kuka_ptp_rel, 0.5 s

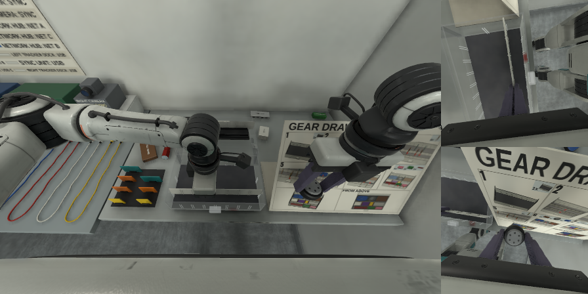R joints 91 65 -82 139 97 -95 74, 299 -234 156, 0 0 -100, 0 -100 0, 56. L joints 82 21 -93 118 80 -88 7, 323 34 64, 0 0 -100, -100 1 0, 2. Torso joints 395. Base. Head 0 52. Camera 145 0 517, 62 0 -79, 0 -100 0

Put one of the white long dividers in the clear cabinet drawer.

R: GRIP(49.2)
L: PTP_REL {A1 -1.08, A2 -0.14, A3 -2.55, A4 -1.08, A5 -2.21, A6 2.28, A7 -0.44}
L: GRIP(0.0)
